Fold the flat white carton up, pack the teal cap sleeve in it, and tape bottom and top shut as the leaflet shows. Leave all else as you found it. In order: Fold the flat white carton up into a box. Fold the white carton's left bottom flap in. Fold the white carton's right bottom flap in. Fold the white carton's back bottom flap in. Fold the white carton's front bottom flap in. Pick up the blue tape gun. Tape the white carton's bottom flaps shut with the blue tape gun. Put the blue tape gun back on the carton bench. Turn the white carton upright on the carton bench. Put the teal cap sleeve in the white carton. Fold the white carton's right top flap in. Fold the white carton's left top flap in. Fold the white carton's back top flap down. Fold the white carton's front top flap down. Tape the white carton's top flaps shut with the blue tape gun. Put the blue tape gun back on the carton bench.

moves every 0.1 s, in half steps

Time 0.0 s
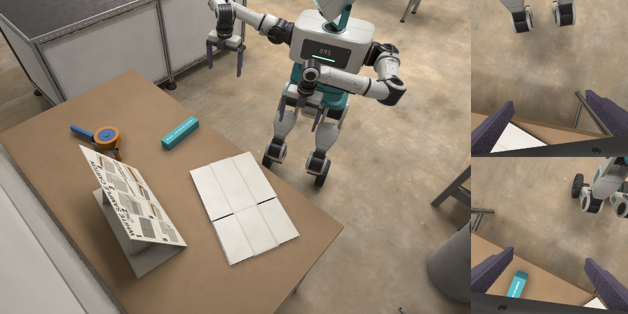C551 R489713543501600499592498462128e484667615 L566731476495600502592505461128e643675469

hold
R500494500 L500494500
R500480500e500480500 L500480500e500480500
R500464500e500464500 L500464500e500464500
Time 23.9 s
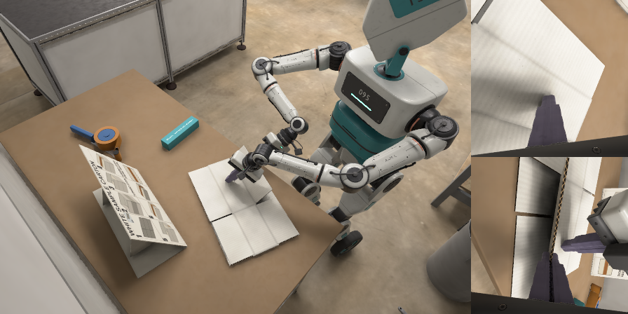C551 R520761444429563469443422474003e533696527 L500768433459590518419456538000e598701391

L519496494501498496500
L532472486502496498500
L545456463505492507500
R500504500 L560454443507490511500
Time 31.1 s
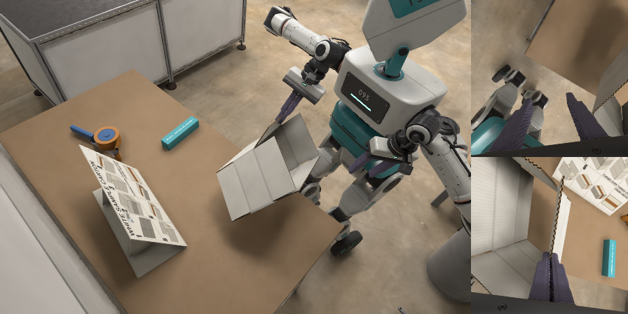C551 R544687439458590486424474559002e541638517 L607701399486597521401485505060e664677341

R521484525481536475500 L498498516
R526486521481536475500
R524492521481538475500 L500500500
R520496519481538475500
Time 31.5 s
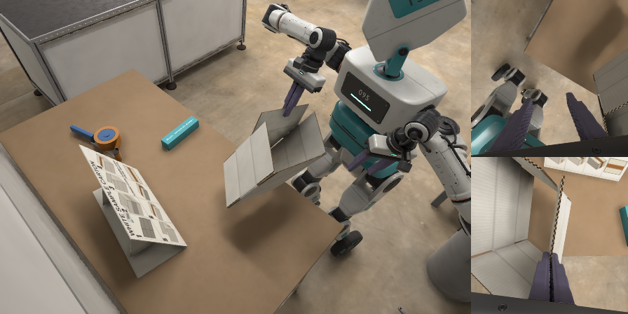C551 R549684443472594483442497581002e540639524 L607701400486597521401485504060e663677341

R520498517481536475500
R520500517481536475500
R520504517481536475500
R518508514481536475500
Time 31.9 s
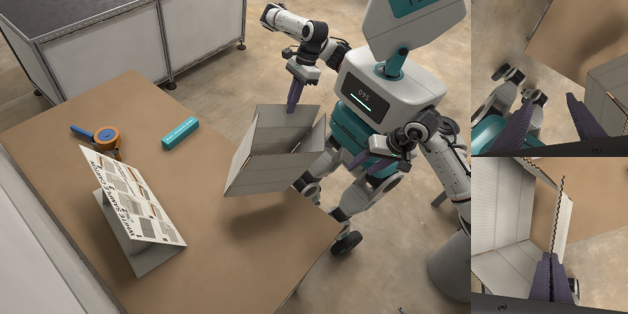C551 R553684446485596475469519593002e539642532 L607701400486597521401485504060e663677341

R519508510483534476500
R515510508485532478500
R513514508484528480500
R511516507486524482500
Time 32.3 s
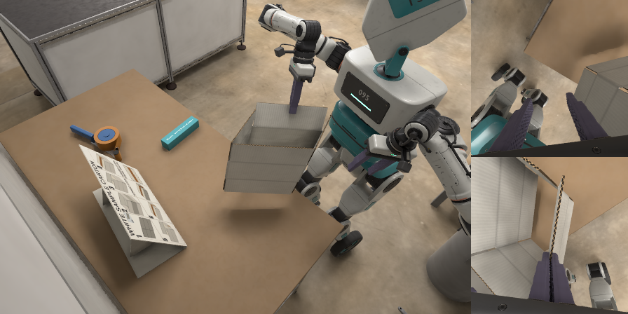C551 R556686447493594468493532595002e538647541 L607701400486597521401485504060e663677341

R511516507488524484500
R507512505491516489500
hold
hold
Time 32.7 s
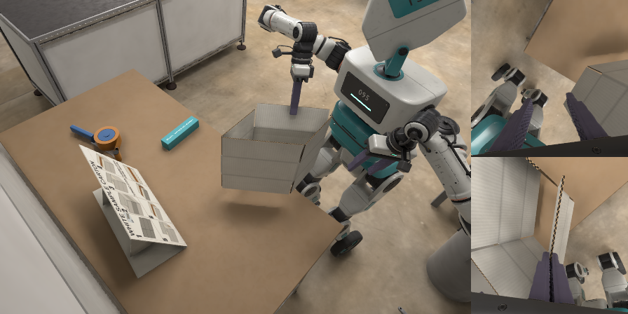C551 R557688448497593463507537593002e538650546 L607701400486597521401485504060e663677341

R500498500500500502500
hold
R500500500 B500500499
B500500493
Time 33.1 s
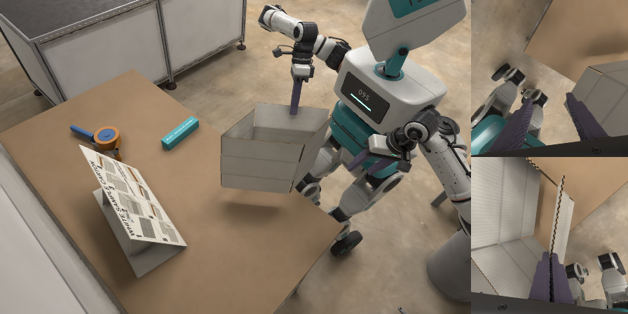C551 R557688448497593463507537593002e538650546 L607701400486597521401485504060e663677341

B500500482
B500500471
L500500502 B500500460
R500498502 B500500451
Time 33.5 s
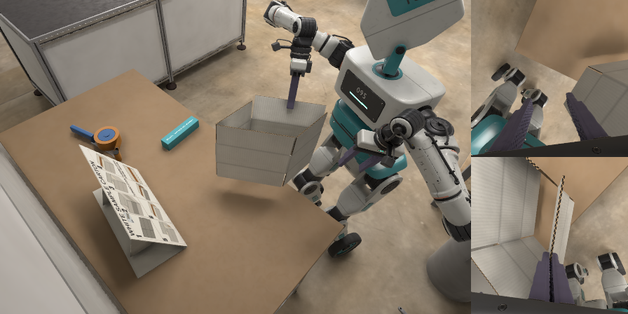C551 R554688457493593464516537591002e544650554 L599701405489597523402485515060e651677340

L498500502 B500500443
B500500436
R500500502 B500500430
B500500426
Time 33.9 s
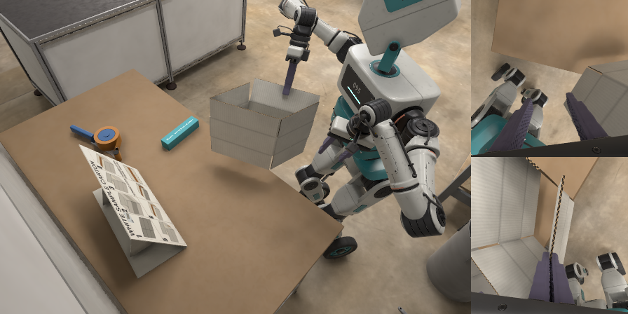C551 R552688477486593466535537586002e561650573 L585701416494597524407485534060e624677342

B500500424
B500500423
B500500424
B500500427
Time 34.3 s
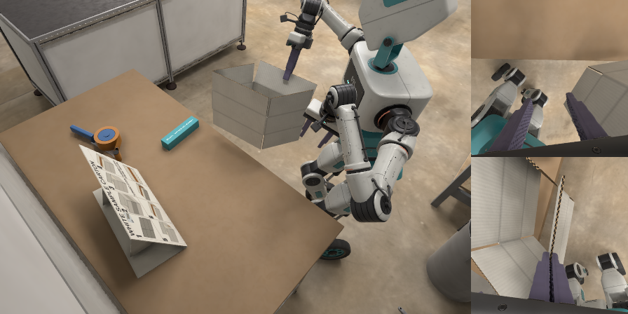C551 R555688500478593470554537576002e586650591 L573701433500597525418485555060e593677352

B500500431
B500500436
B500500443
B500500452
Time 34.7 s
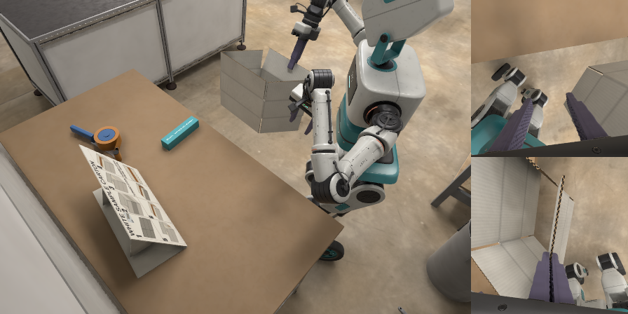C551 R561688517473593475567537564002e610650601 L566701448504597525430485569060e569677365

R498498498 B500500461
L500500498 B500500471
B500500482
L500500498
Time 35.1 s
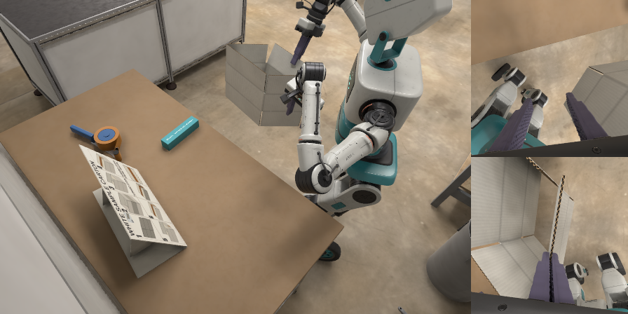C551 R564688523471593477572537559002e622650604 L564701454506597524435485575060e559677373

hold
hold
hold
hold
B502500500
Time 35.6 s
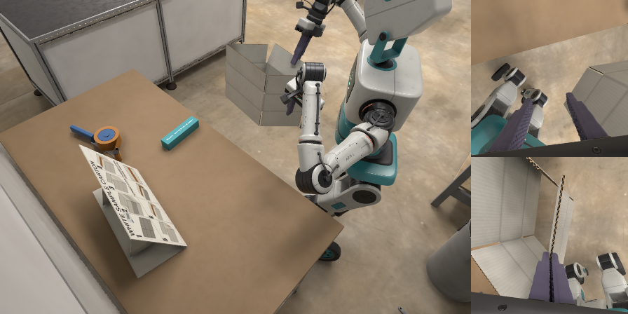C551 R564688523471593477572537559002e622650604 L564701454506597524435485575060e559677373

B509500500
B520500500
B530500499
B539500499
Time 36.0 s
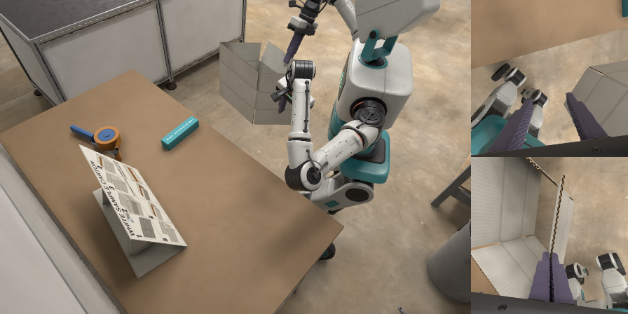C551 R555688526471593477572537559002e614650606 L554701457506597525435485575060e552677375

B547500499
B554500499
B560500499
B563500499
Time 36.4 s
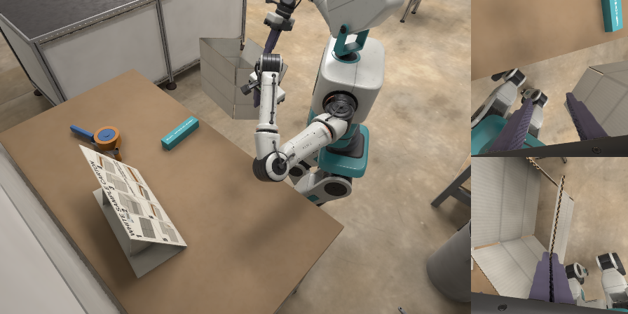C551 R531688534471593477572537559002e593650614 L530701465506597524435485575060e529677383

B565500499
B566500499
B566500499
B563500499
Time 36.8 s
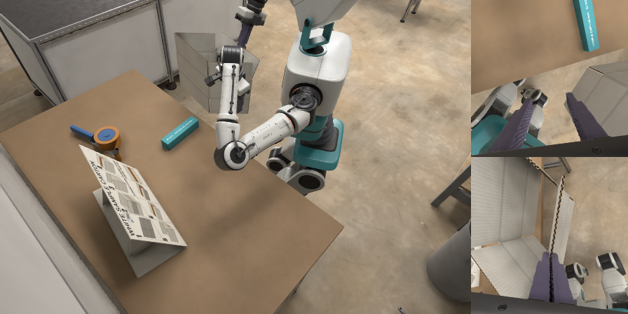C551 R503688543471593477572537558002e565650623 L502701474506597524436485575060e501677392

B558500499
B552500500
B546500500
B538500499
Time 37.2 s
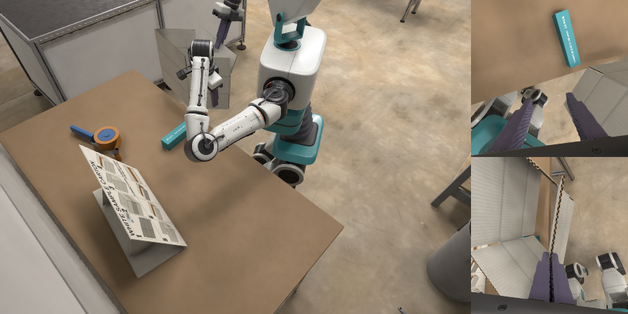C551 R482688551471593477572537558002e543650630 L481701481506597524436485575060e478677400

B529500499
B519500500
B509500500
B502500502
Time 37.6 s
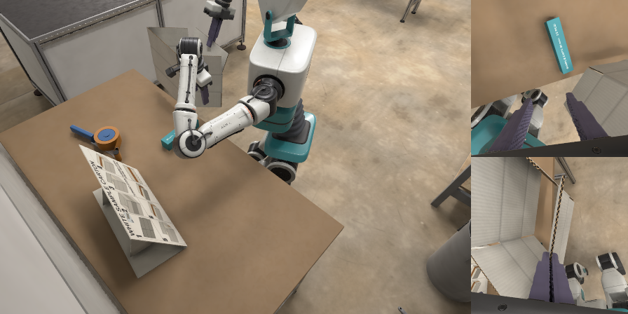C551 R475688553471593477572537558002e534650633 L474701484506597524436485575060e469677403

B499500506
B500500513
B501500519
B501500524
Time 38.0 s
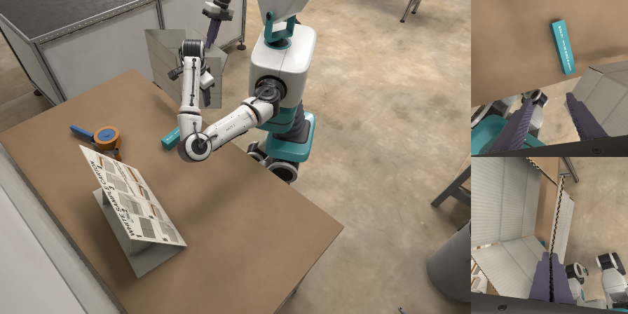C551 R473688549472593476570537561002e530650632 L475701480505597525432485572060e473677399

L500500498 B500500530
B500500536
B500500541
R498500498 B500500546
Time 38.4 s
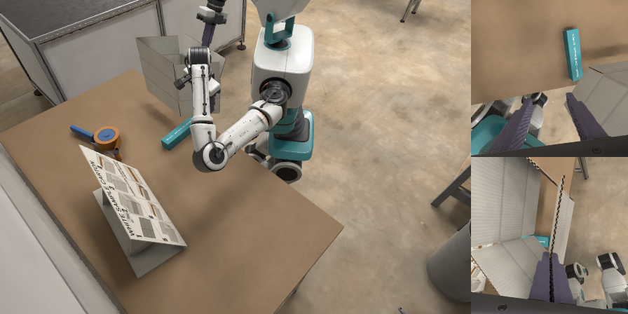C551 R469688539475593473562537569002e516650628 L479701470502597525424485564060e485677391

B500500551
B500500556
B500500560
B500500564
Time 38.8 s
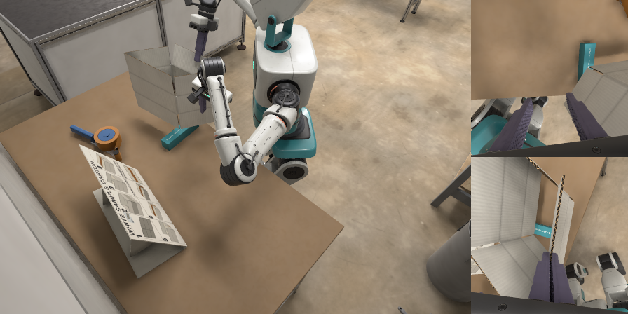C551 R465688522480593469549537579002e496650619 L487701456498597525414485549060e506677380

B500500567
B499500571
B499500574
L502500498 B500500577
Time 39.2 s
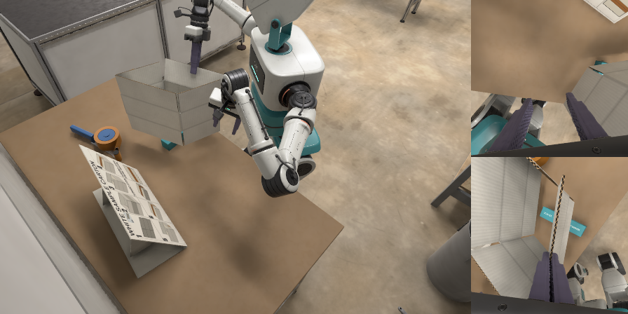C551 R464688501488593465530537588002e473650602 L500701441492597524406485529060e535677371

B500500579
L500500500 B500500581
B500500582
B500500583
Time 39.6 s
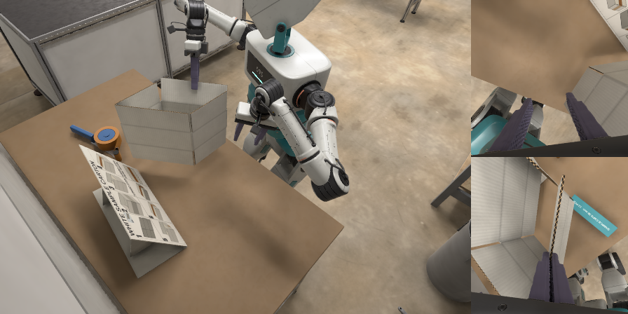C551 R468688477497593463507537593002e452650578 L518701429486597521401485505060e569677369

B500500583
B500500584
B499500584
B499500583
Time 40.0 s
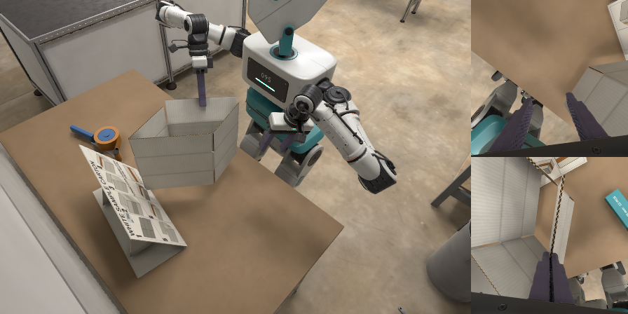C551 R479688454506593464483537591002e437650548 L540701421481597517403485479060e605677376

R502498500 B500500581
B500500579
B500500578
B500500576
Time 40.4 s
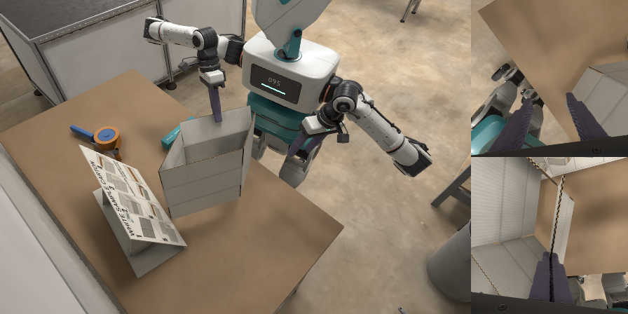C551 R492688438514593466464537586002e431650516 L559701418478597513410485459060e635677392

B500500573
B500500569
B500500566
B499500562
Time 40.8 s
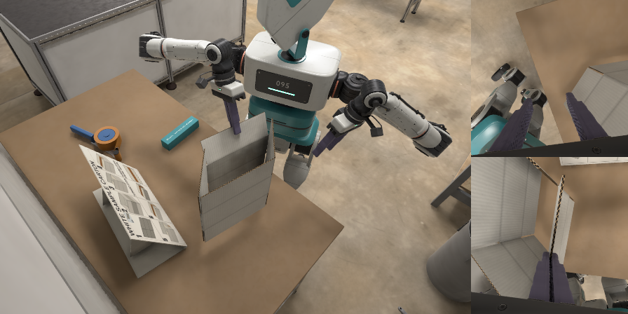C551 R510688424522593470444537574002e432650488 L580701421476597507423485438060e658677411

B499500558
B500500554
R498498500 B500500549
B500500544
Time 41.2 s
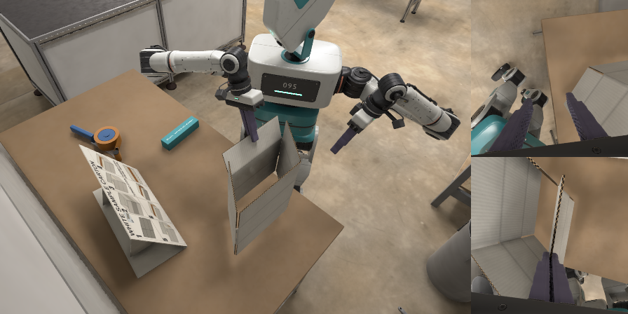C551 R524688417526593474433537564002e437650467 L593701425475597503434485427060e673677429

B500500538
L498500500 B500500533
B500500528
B500500522
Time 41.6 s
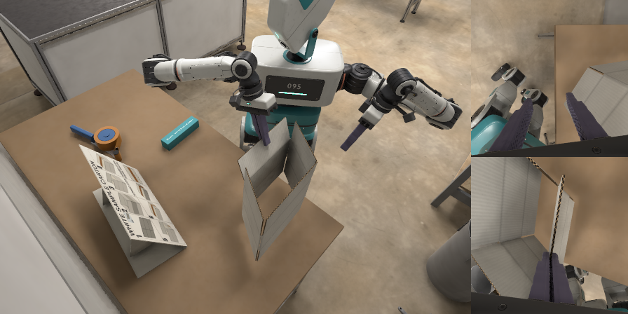C551 R533688414529593477427537558002e441650455 L601701429475597501441485421060e680677441

B500500516
R498500502 B500500510
hold
hold
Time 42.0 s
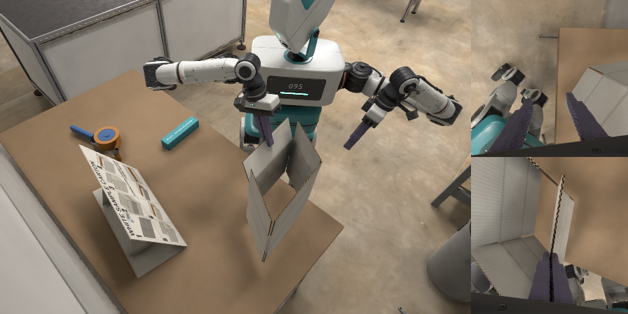C551 R535688414529593477426537556002e443650451 L603701430475597500443485419060e682677445

hold
hold
R502530498e499500504 L456484480505500505504e470480464
R502560498e490526499 L412468461511502507500e435470425
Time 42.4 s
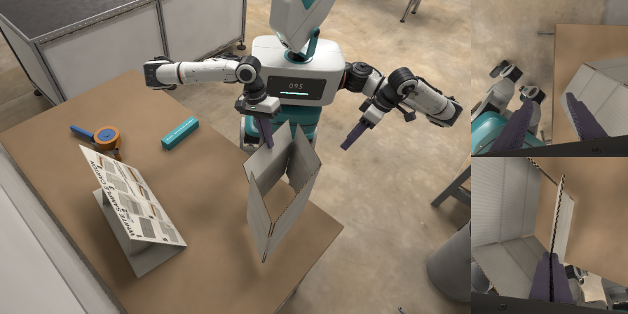C551 R536693414529593477426537556002e443650451 L596698427472596503443486419060e680675442

R501568496 L393466452513502508500e421460421
R502564496 L393468452511502509500e420464433
R502552500 L397476437505500509500e419474441
R500540500500498502500 L398486416499498508500
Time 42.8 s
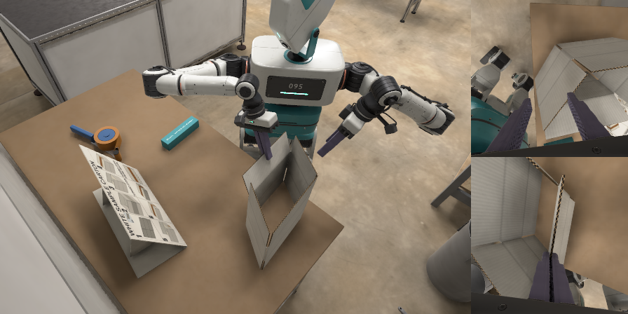C551 R536706413529593477426537556002e441657450 L573692414468594510443489419064e662667425

R498522500 L396496400495498507500
R498512502 L399502392493496507500
R499510504501500504500 L401506389489494509500
L403510387484494512500
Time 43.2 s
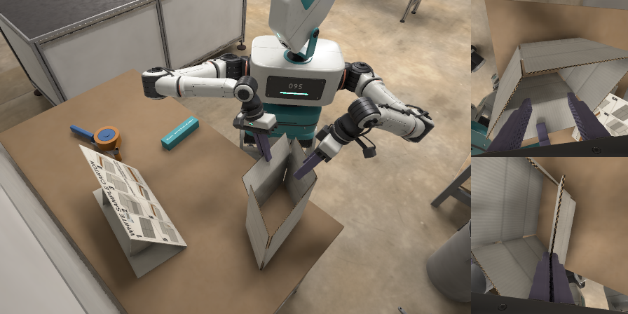C551 R536706413530592477426538556002e440658451 L551692390463593505445482418064e641666416

L403512387480492514500
L403514387478490515500
L401516387478490517500
L403520387478490517500
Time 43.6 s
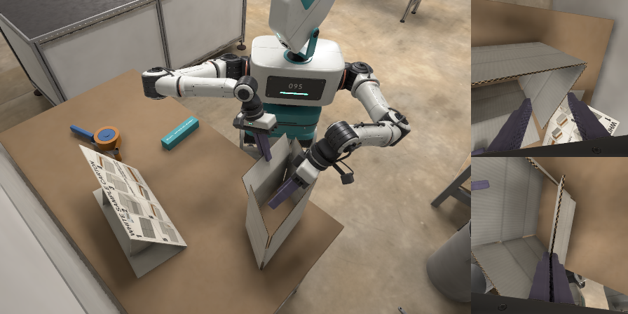C551 R536706413530592477426538556002e440658451 L529696366453588490453465419064e622667413

L416530397480492514500
L432542413487494510500
L455558440
R498512500 L478566467498498502500
